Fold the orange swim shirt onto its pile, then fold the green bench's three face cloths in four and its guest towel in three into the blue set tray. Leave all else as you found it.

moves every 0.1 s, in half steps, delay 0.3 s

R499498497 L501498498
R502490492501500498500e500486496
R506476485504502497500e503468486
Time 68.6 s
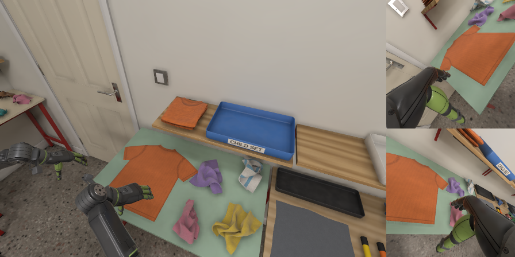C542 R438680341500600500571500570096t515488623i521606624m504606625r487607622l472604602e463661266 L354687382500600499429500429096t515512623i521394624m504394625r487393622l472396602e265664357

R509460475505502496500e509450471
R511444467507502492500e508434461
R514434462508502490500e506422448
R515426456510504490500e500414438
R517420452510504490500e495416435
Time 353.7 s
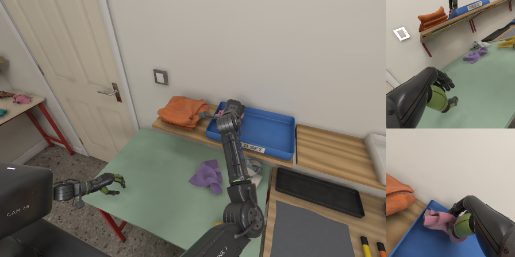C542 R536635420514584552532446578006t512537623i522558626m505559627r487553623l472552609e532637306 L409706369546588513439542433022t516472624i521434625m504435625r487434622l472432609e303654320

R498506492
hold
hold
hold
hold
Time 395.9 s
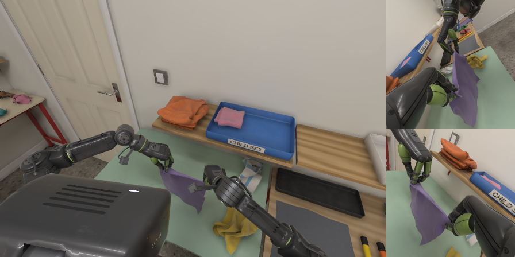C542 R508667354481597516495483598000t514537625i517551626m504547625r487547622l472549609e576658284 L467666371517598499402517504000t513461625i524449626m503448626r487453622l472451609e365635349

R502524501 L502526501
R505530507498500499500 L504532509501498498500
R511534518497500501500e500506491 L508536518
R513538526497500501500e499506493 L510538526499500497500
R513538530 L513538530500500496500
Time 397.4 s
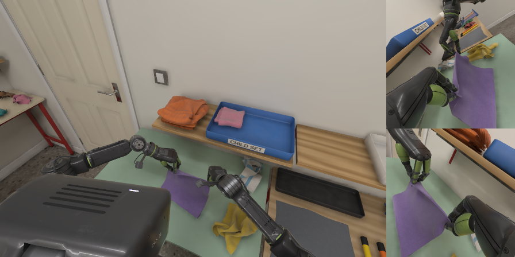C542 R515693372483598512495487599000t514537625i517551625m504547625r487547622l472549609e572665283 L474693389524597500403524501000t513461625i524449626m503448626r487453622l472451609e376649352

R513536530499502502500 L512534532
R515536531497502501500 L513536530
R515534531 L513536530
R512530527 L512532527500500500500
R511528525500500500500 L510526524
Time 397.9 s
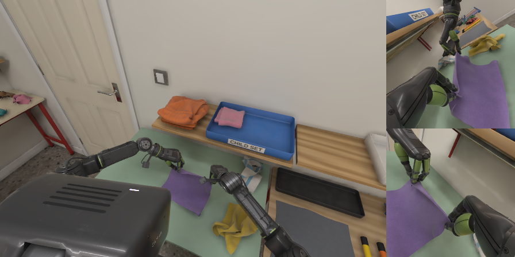C542 R519703380482598509496490599000t514537625i517551625m504547625r487547622l472549609e568667287 L477702397524597500403524500000t513461625i524449626m503448626r487453622l472451609e385653354

R508522518 L508520518
R507514513500500500500 L505514512
L502506505
hold
hold
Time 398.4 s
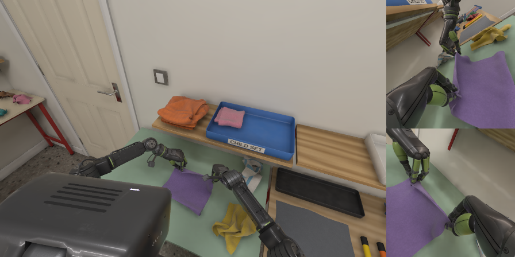C542 R522711387482598508495491599000t514537625i517551625m504547625r487547622l472549609e564667290 L480711404524597500403524500000t513461625i524449626m503448626r487453622l472451609e393657355

hold
L501498498
hold
R500494496 L498492495
R498486487498500499500 L495484488
R494474478 L494472478501500503500
R487462470 L490464469500500504500
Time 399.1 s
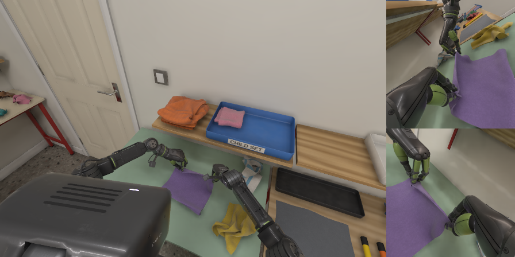C542 R522711388482598508495491599000t514537625i517551625m504547625r487547622l472549609e564667290 L480711405524597500403524500000t513461625i524449626m503448626r487453622l472451609e393657355

R486456463e519488490 L486456463500500504500
R485452457 L485450457500500504500
R483448456497500501500 L486446455500500504500e459466495
R483448456 L485446457500500504500e464462498
R485446457497498501500 L485446457500500504500e468468496
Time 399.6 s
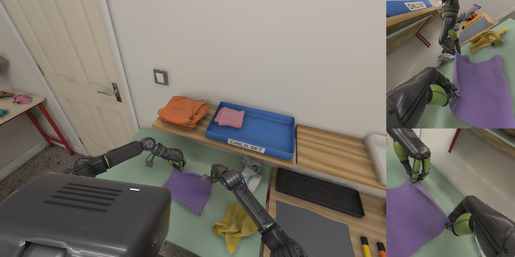C542 R519701380483598508495491600000t514537625i517551625m504547625r487547622l472549609e569665287 L477702397521598500402521500000t513461625i524449626m503448626r487453622l472451609e384652354

R483448456 L484446455499500506500
R484448455496500500500 L484446455
R484448455 L484448455500500504500
R484448455496500500500 L484448455500500504500
R482448454496498500500 L484448455500500504500
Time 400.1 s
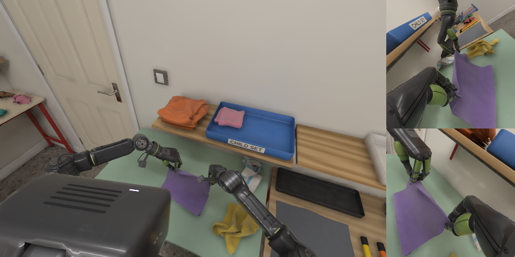C542 R514688368483598505495494600000t514537625i517551625m504547625r487547622l472549609e573662286 L472687385517599500401517500000t513461625i524449626m503448626r487453622l472451609e374643352

R481448455496498500500 L484448455500500504500
R484448455496500500500 L485448453498500503500
R485450457496500500500 L486450455498500503500
R486456460496500500500 L486456460500500504500
R487462465496500500500 L489462466
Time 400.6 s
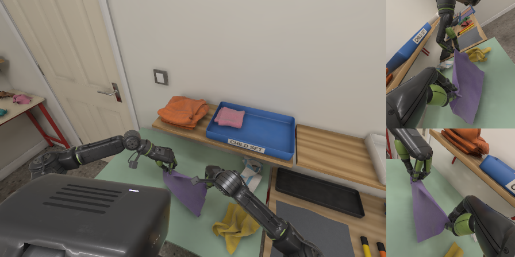C542 R509675358483599502495497600000t514537625i517551625m504547625r487547622l472549609e574657287 L468675374513599501401513500000t513461625i524449626m503448626r487453622l472451609e367637350

R491470475 L492472473
R495482484 L496480482499502502500
hold
hold
R501498498
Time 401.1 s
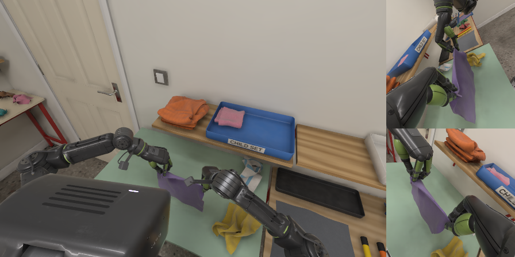C542 R506665349483599500496500600000t514537625i517551625m504547625r487547622l472549609e574653291 L464665366511599500401511500000t513461625i524450626m503448626r487453622l472451609e364633348

hold
L499498497
hold
hold
hold
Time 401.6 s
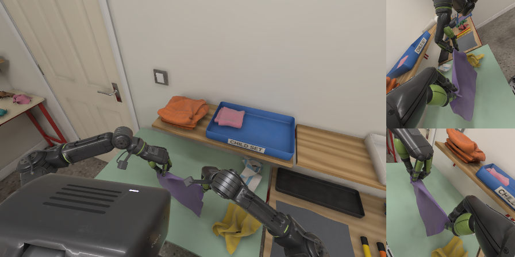C542 R506665349483599499495500600000t514537625i517551625m504547625r487547622l472549609e574653291 L465665366511599500401511500000t513461625i524450626m503448626r487453622l472451609e364633348

hold
hold
hold
hold
hold
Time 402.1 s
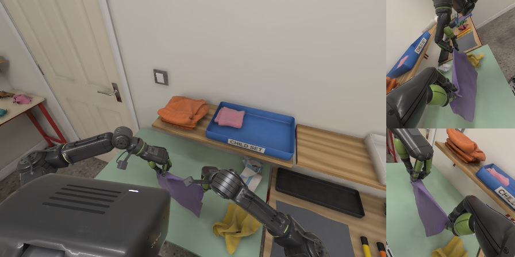C542 R506665349483599499495500600000t514537625i517551625m504547625r487547622l472549609e574653291 L464665366511599500401511500000t513461625i524450626m503448626r487453622l472451609e364633348

hold
hold
hold
hold
hold
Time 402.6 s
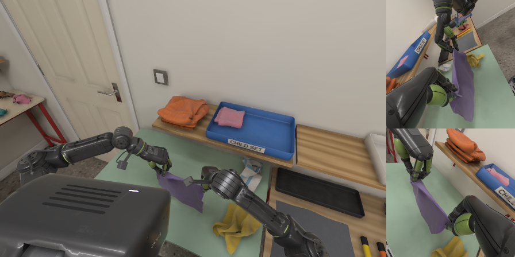C542 R506665349483599499495500600000t514537625i517551625m504547625r487547622l472549609e574653291 L464665365511599500401511500000t513461625i524450626m503448626r487453622l472451609e364633348

hold
hold
hold
hold
hold
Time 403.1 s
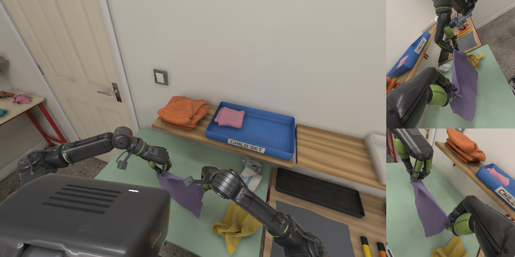C542 R506665349483599499495500600000t514537625i517551625m504547625r487547622l472549609e574653291 L464665366511599500401511500000t513461625i524450626m503448626r487453622l472451609e364633348

hold
hold
hold
hold
hold
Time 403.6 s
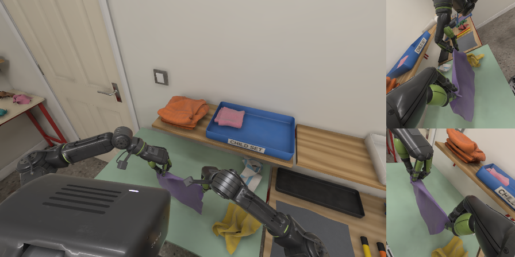C542 R506665349483599499495500600000t514537625i517551625m504547625r487547622l472549609e574653291 L464665366511599500401511500000t513461625i524450626m503448626r487453622l472451609e364633348

hold
hold
hold
hold
hold
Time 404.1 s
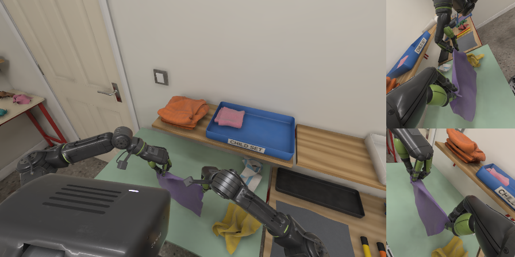C542 R506665349483599499495500600000t514537625i517551625m504547625r487547622l472549609e574653291 L464665366511599500401511500000t513461625i524450626m503448626r487453622l472451609e364633348

hold
hold
hold
hold
hold
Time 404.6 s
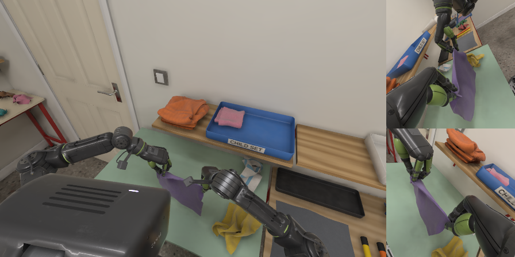C542 R506665349483599499495500600000t514537625i517551625m504547625r487547622l472549609e574653291 L464665366511599500401511500000t513461625i524450626m503448626r487453622l472451609e364633348

hold
hold
hold
hold
hold
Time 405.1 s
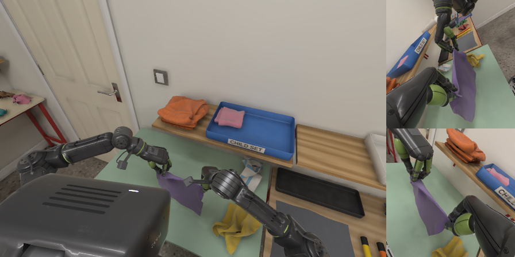C542 R506665349483599499495500600000t514537625i517551625m504547625r487547622l472549609e574653291 L464665366511599500401511500000t513461625i524450626m503448626r487453622l472451609e364633348

hold
hold
hold
hold
hold
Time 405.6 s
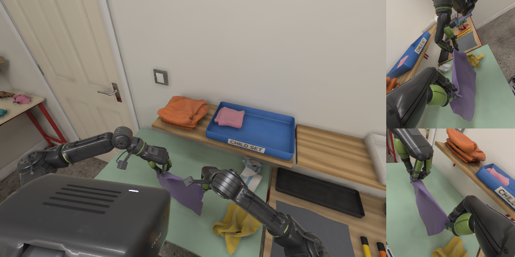C542 R506665349483599499495500600000t514537625i517551625m504547625r487547622l472549609e574653291 L464665366511599500401511500000t513461625i524450626m503448626r487453622l472451609e364633348

hold
hold
hold
hold
hold
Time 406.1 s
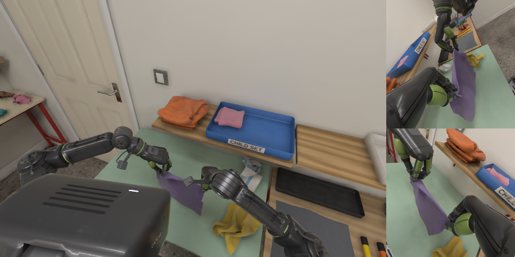C542 R506665349483599499495500600000t514537625i517551625m504547625r487547622l472549609e574653291 L464665366511599500401511500000t513461625i524450626m503448626r487453622l472451609e364633348

hold
hold
R504502505 L503504506
R508508514502500501500 L506512517499498497500
R511516525503500502500e505502491 L511520529501500494500
R515522531504500500500 L514524537501500494500e514512508
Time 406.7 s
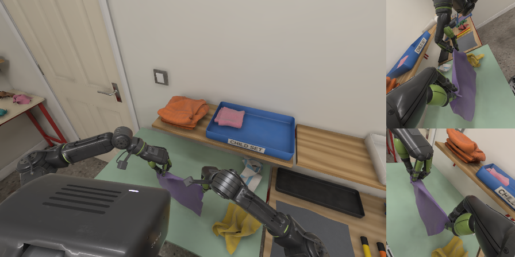C542 R506665349483599499495500600000t514537625i517551625m504547625r487547622l472549609e574653291 L464665366511599500401511501000t513461625i524450626m503448626r487453622l472451609e364633348

R518526538506500501500 L517528544500500491500e517514510
R518528542506500501500 L518532549501500489500e519518511
R520530543506500501500 L518536549501500489500
R518530542508500502500 L518538549501500489500
R519532540509500500500 L517540548501500489500
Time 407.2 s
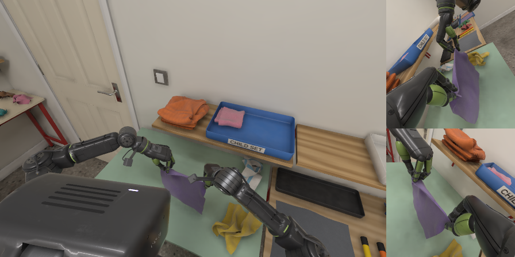C542 R510672359482598503495496600000t514537625i517551625m504547625r487547622l472549609e575656288 L469673377518598500402518500000t513461625i524449626m503448626r487453622l472451609e368637350

R517536539507500499500 L517542544500500491500
R516540537506500501500 L516544541500498491500
R515542536506500501500 L516546541502498492500
R515544536 L514548540501500494500
R515544536504500500500 L515550538501500494500
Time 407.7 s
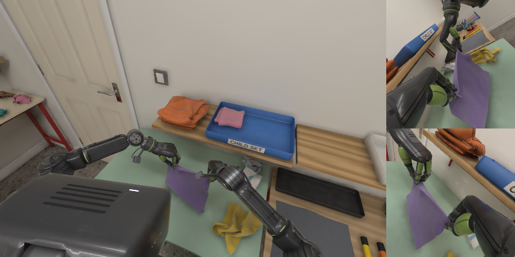C542 R514681370482598508495491599000t514537625i517551625m504547625r487547622l472549609e573660287 L474683389526597499403526500000t513461625i524449626m503448626r487453622l472451609e375645352

R515546534506500501500 L515550538501500494500
R515548534506500501500 L515550536501500494500
R514552533504500500500 L514552533501500494500m501508496
R515552531504500500500 L512552532501498494500
R512550527504500500500 L511550529
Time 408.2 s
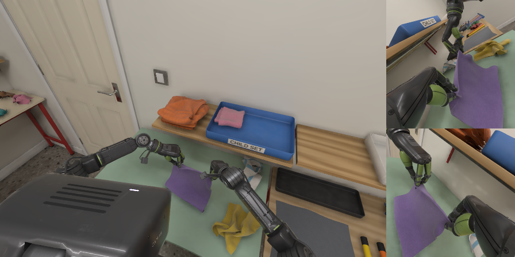C542 R518694380482598512495487599000t514537625i517551626m504547625r487547622l472549609e570664287 L478697400532595499405532500000t513461625i524449626m503448626r487453622l472451609e385654354

R511544525504500500500 L510542526502500497500
R509534521 L507532520502500497500
R507524513 L505522512
R503510504503502499500 L502510505
L500500500500500500500
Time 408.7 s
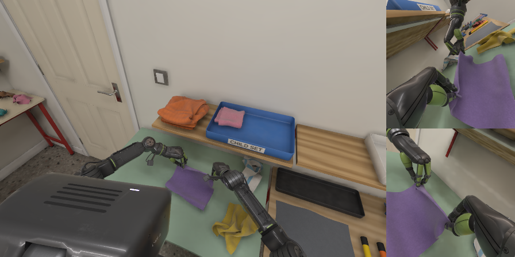C542 R522708389481597515495484599000t514537625i517551626m504547625r487547622l472549609e565668288 L482712409537593500407537500000t513461625i524449626m503448626r487453622l472451609e397661354

Le504494505
hold
R501498498
hold
R499496497 L499496497
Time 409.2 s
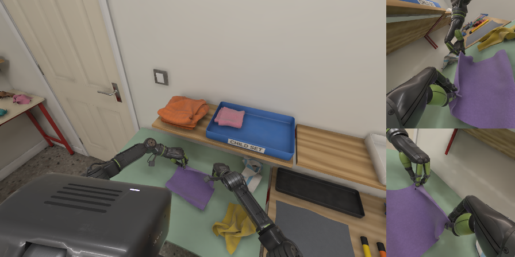C542 R522710390482597516495483598000t514537625i517551626m504547625r487547622l472549609e565669288 L482713410537593500407537500000t513461625i524449626m503448626r487453622l472451609e399661355

R498490495 L499488490
R497482489 L494480483501502503500
R495474481498498499500 L490468474
R491468475497498501500 L489458466500502504500
R492462470497500501500e516486495 L487452458501502507500
